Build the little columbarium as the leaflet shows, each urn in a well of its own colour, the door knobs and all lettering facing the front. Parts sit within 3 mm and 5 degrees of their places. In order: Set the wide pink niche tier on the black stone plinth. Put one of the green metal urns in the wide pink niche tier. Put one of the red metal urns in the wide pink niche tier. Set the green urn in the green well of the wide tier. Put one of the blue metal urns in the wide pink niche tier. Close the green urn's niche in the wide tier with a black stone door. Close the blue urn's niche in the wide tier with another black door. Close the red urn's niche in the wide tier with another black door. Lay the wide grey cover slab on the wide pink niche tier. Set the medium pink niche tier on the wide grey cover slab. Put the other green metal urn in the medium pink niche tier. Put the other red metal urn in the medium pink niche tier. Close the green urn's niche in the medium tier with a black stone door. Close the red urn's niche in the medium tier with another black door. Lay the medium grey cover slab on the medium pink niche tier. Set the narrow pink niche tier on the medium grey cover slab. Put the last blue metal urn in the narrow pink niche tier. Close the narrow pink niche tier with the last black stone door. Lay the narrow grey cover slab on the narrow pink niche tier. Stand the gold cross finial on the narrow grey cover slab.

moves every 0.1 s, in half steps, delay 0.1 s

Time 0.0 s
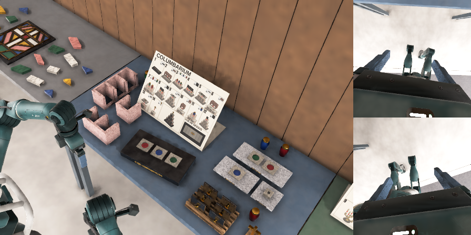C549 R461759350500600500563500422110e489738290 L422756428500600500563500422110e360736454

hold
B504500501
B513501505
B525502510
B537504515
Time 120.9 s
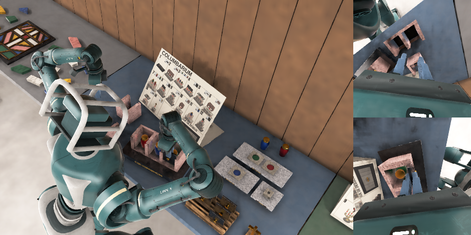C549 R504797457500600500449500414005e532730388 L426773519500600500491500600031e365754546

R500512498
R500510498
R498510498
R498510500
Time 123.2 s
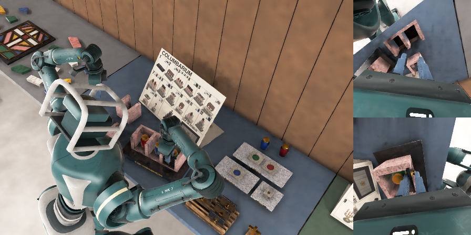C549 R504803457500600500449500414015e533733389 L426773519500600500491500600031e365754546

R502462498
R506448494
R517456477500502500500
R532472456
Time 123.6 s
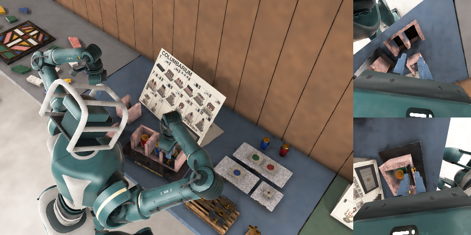C549 R505794456500600500449500414015e532731387 L426773519500600500491500600031e365754546

R543488444498504500500e502512432
R545498442498506500504
R545502442
R547504442500504500500
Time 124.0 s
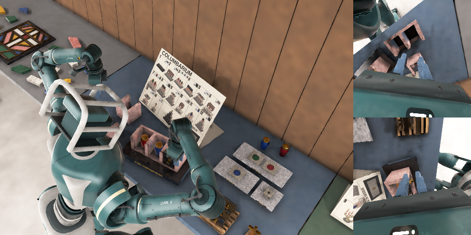C549 R515792444500600500446500416019e532733373 L426773519500600500491500600031e365754546

R545504440500506500500e494528432
R543502438
R543500440500504500500
R547500442498506500503
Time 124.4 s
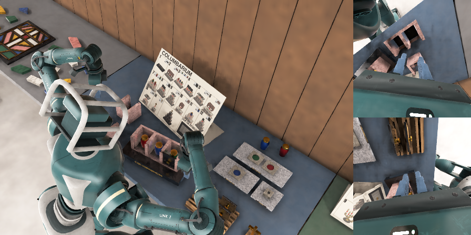C549 R524792430500600500444500417019e531740357 L426773519500600500491500600031e365754546

R547500442498506500500
R545498442500504498497e483530449
R545498440500504498500
R547498438498506500500
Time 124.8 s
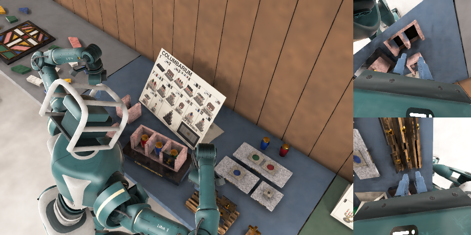C549 R535792418500600500440500420019e528748345 L426773519500600500491500600031e365754546

R545500440498506500500
R541500440
R539500444500504498500
R539500448500504500500
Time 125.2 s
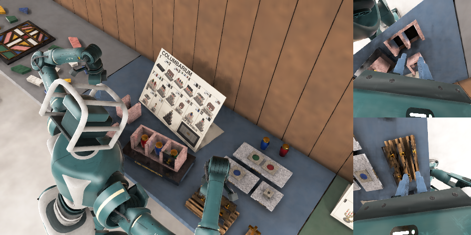C549 R544792404500600500438500422019e524756336 L426773519500600500491500600031e365754546

R530502460498504500500
R520502473
R511506487
R504512496
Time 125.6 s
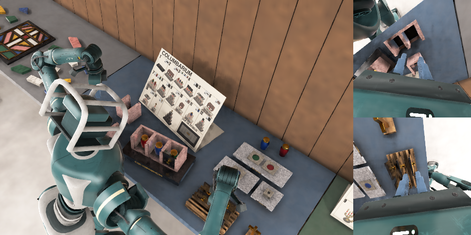C549 R550793396500600500436500423019e522761332 L426773519500600500491500600031e365754546

R500526502500500500500
R500538502
R500544500
R498546500
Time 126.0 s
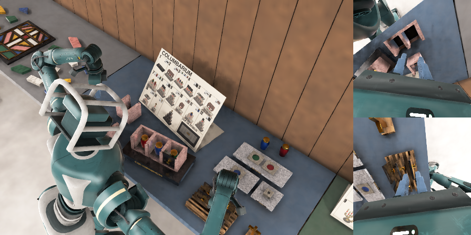C549 R550799396500600500436500423019e521763331 L426773519500600500491500600031e365754546

R500544500
R502542500
R502534502
R498522502
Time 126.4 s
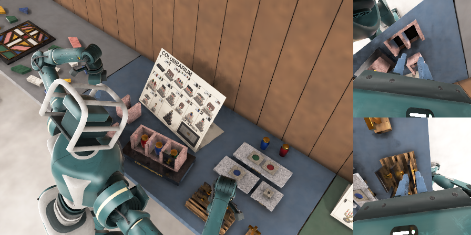C549 R550809396500600499436499423019e520766329 L426773519500600500491500600031e365754546

R498512500
hold
hold
R500498500500500500481
hold
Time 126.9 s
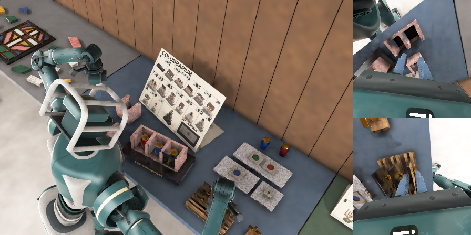C549 R550811396500600500436500423019e520767329 L426773519500600500491500600031e365754546

hold
hold
hold
hold
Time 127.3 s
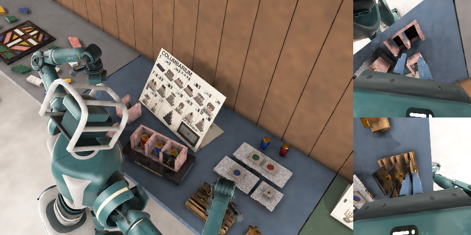C549 R550811396500600500436500423005e520767329 L426773519500600500491500600031e365754546

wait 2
R500490500
R500474500
R500454500
R500436500e504476508
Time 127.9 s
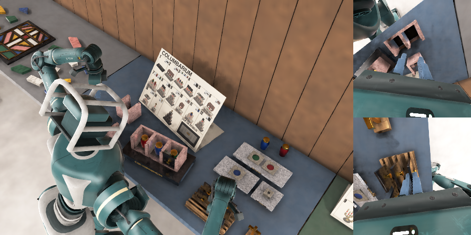C549 R550807396500600500436500423005e520766329 L426773519500600500491500600031e365754546

R500426500
R502424500
R502422500
R500422502
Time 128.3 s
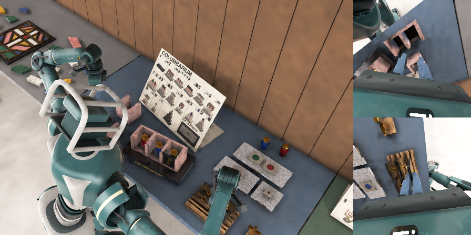C549 R551791396500600500436500423005e521761331 L426773519500600500491500600031e366754546

R489428513
R477442527500498500500
R462466542e507462522
R451488553500496500500
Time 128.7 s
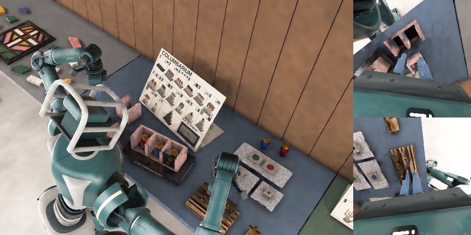C549 R547777400500600500436500423005e523754336 L426773519500600500491500600031e366754546

R445498559500496500500
R445500559500496500500
R447498561502496502500e510462537
R446498563502496502500
